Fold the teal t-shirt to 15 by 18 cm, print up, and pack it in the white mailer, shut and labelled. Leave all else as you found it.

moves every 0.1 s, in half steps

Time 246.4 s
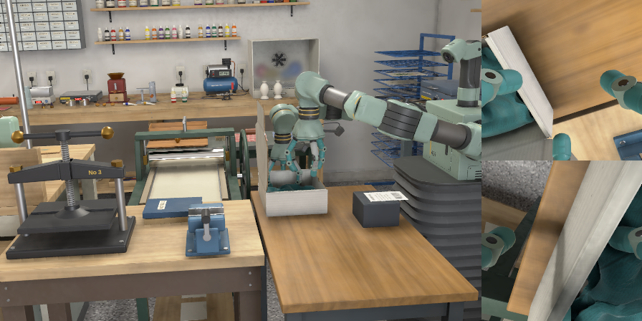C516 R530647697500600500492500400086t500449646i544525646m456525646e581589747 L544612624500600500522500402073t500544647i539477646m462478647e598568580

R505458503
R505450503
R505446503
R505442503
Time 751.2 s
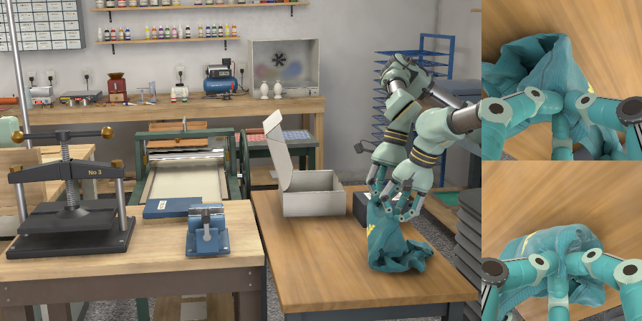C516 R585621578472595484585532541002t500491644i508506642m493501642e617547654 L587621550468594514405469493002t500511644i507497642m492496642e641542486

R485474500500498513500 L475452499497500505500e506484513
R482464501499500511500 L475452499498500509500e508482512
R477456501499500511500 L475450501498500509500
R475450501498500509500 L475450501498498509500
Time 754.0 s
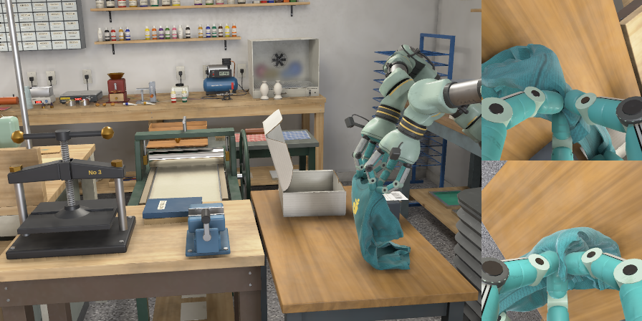C516 R575604578461591483581542541001t500491644i508506642m493500642e622541653 L577604550458590512409460488002t500511644i507497642m492496642e645536489

R505478503499500504500 L505478503516468499500
R505474503499502504500 L505474503518462499500
R505472503499502504500 L505474503520458498500
R505472503499500504500 L505472503522458497500
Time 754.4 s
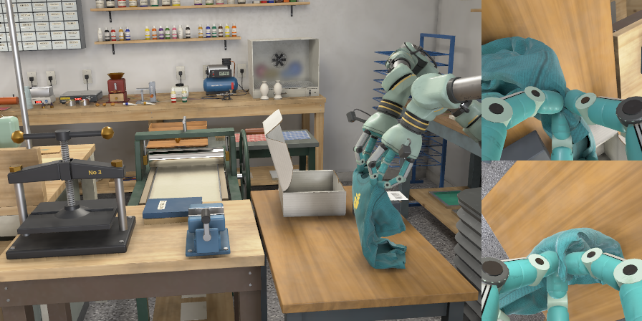C516 R575600578459590483580544540001t500491644i508506642m493500642e624539654 L577600550456589513414463465002t500511644i507497642m493496642e647535489

R505472503499500504500 L505472503520458498500
R505474503499500504500 L505472503520460496500
R505474503 L505474503518462497500
R506474505499500504500 L505476503518464499500e511490507
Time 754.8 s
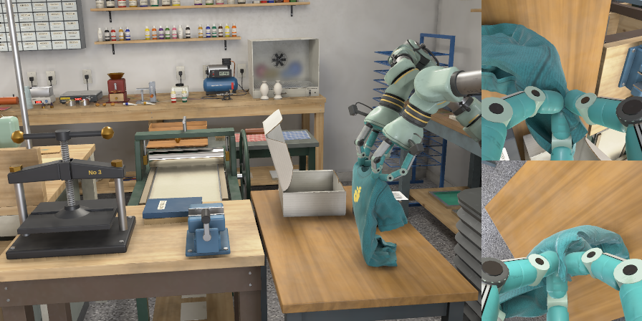C516 R575596579457589483579546540001t500491644i508506642m493499642e626537655 L578596551455588513425470441002t500511644i507497642m493496642e649533489

R505472503 L505474503518464499500
R507472502499500504500 L507472502518464499500
R507472502501500504500m522492484 L507470502518464499500
R505474503501500504500 L507472502518466499500
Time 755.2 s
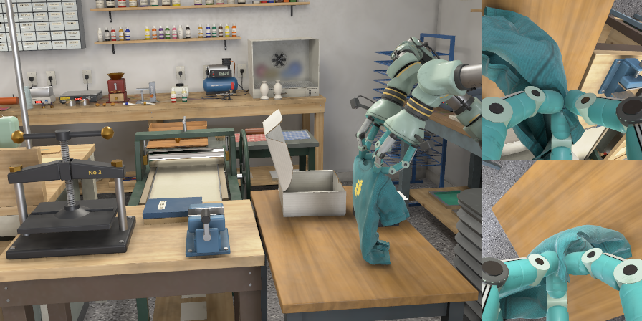C516 R576591579455588482578548540001t500491644i508506642m493499641e628535655 L578591551453587512440478423002t500511644i507497642m493496642e651531491

R505476503501500504500 L504474501516468499500
R505478503 L504478501515472500500
R505482503499502502500 L502482501512478498500
R503486503 L504488501508484500500
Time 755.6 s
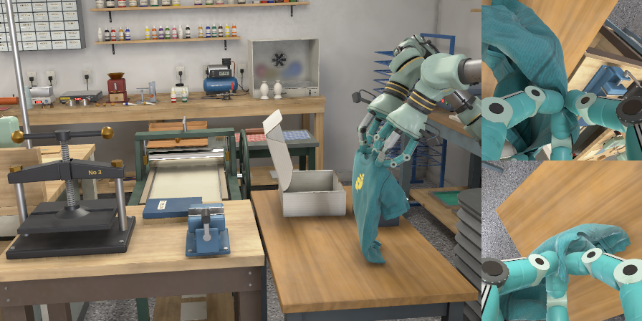C516 R576588579454587483577549540001t500491644i508506642m493499641e629534655 L578588551451586512454486412002t500511644i507498642m493496642e653529491

L502492501
hold
hold
hold
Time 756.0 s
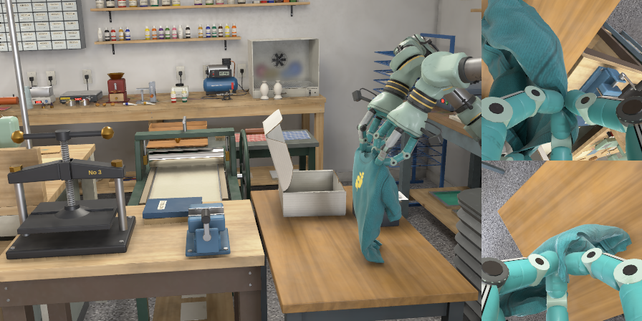C516 R576587579453587482577550539001t500491644i507506642m493499641e630534655 L578587551450586512457488410002t500511644i507498642m493496642e653529491

hold
hold
hold
hold
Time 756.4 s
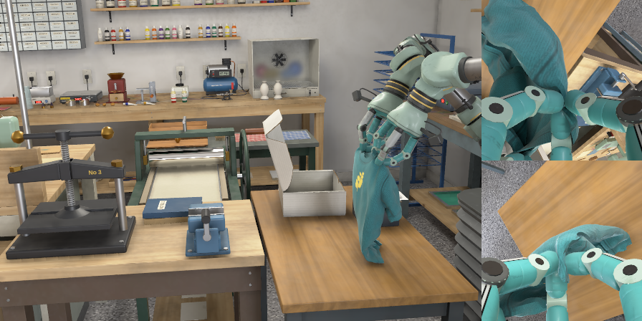C516 R576587579453587482577550539001t500491644i507506642m493499641e630534655 L578587551451586512457488411002t500511644i507498642m493496642e653529491

hold
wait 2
R504490501501500502500 L504488501
R504480501501498504500 L505478503501500502500
R507462502500498506500 L506462505501500504500
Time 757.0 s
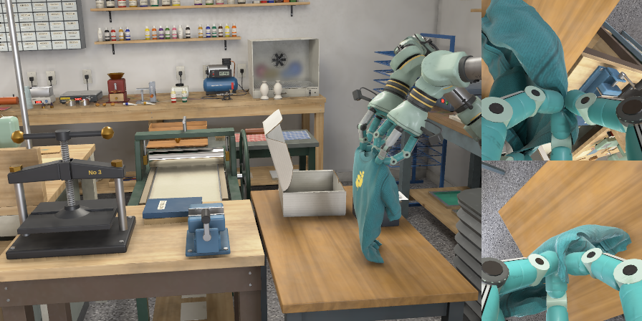C516 R576586579453586483577550540001t500491644i507506642m493499641e630533655 L578586552450586512457488411002t500511644i507498642m493496642e654528491

R507450504500500506500 L507450508500500506500
R507442504498500509500 L507442508500500508500
R507438504498500509500 L507436510500500508500
R507432504498500509500e527476498 L507434508500498508500
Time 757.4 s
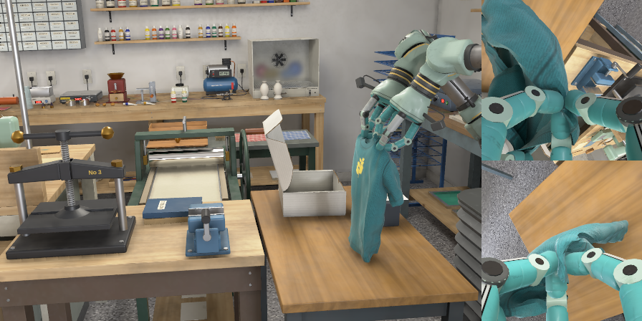C516 R577577580449584482574554540001t500491644i507506642m493499641e634530656 L579577553447584512458486411002t500511644i507498642m493496642e657526493

R506428507500500508500e528476496 L507430510500498508500
R507422508500500508500e530474495 L507422510500498508500
R509420510498500509500e528478496 L507418510500500508500
R507418510498500509500 L507418510500500508500e508490514
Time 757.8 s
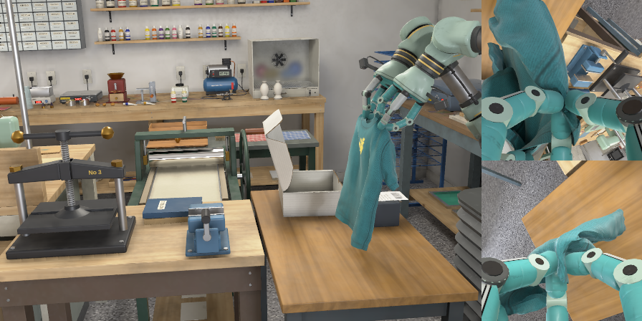C516 R578564581445581481572558539001t500491644i507506642m493499641e639526655 L580564554443581512459484410002t500511644i507498642m493496642e661522496

R507424510498500509500 L507424508500500508500e504494513
R506440507500500506500 L506438507500500508500e502494512
R506456505 L506454505
R503474503501500504500 L505474503
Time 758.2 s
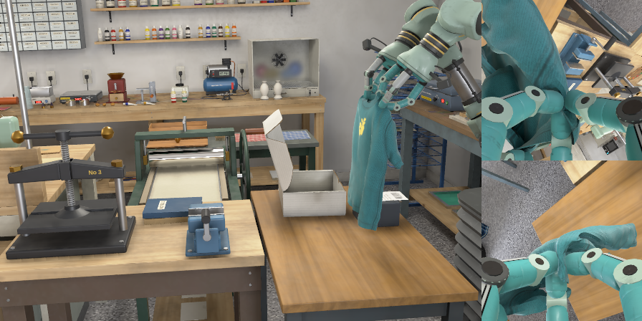C516 R578554582442579481569560539001t500491644i507506642m493499641e643523655 L580553556440579512460483410002t500511644i507498642m493496642e662521497

hold
L502496501
R502498501 Lm522513483
hold
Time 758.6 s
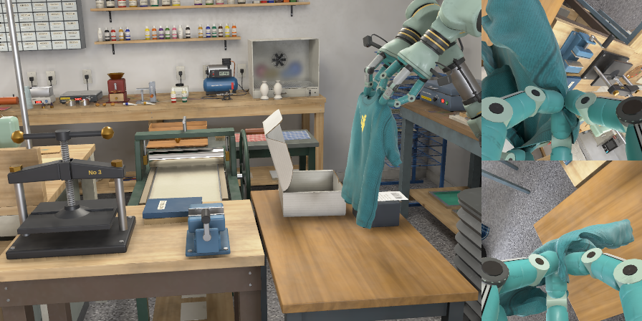C516 R578552582441578481569561539001t500491644i507506642m493499641e644522654 L580552556439579512460482410002t500511644i507498642m493496642e663520498

hold
hold
B500497500
B502489500
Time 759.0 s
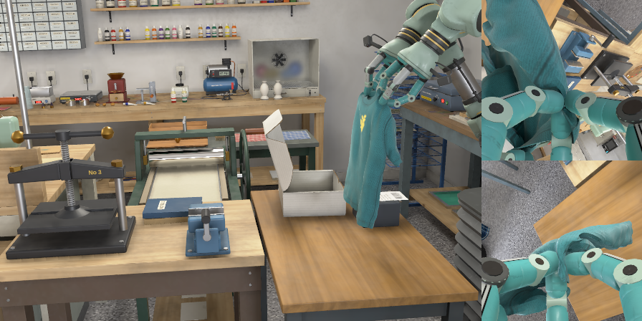C516 R578552582441578481569561539001t500491644i507506642m493499641e644522655 L580552556439579512460483410002t500511644i507498642m493496642e662520498

B503478500
B505467500
R499500517498500499500 B506458500
B507450499
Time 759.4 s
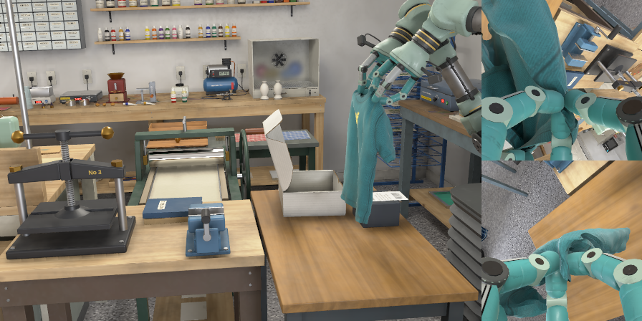C516 R575552594441578481569561539001t500491644i507506642m493499641e641522668 L578552568439579512460483410002t500511644i508498642m493496642e659520511

B508443499
B509437500
R504496499 B510433500
B510430500
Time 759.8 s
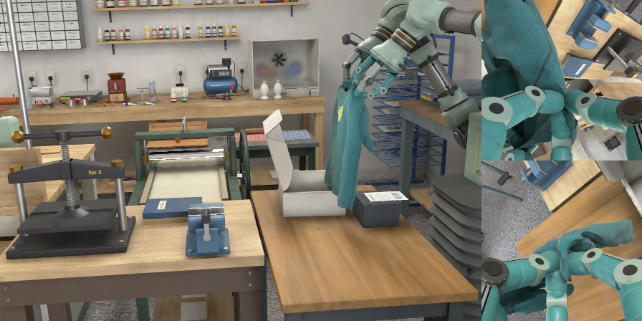C516 R570552619441579481569561539001t500491644i507506642m493499641e635522692 L572552593439579512460483410002t500511644i507498642m493496642e654520535

B510430499
B509431499
B509434499
B509438500
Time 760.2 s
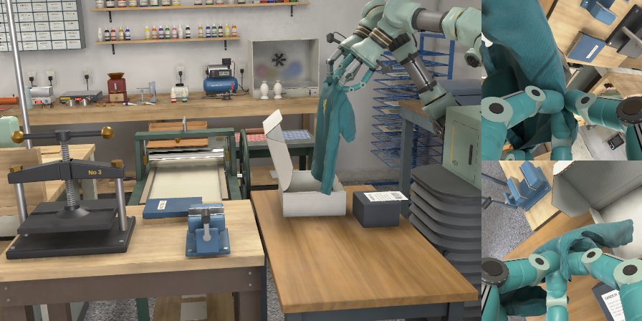C516 R563552649441579481569561539001t500491644i507506642m493499641e629522720 L565552622439579512459482410002t500511644i507498642m493496642e647520563

B508444500
B507452500
B506461500
B505470500
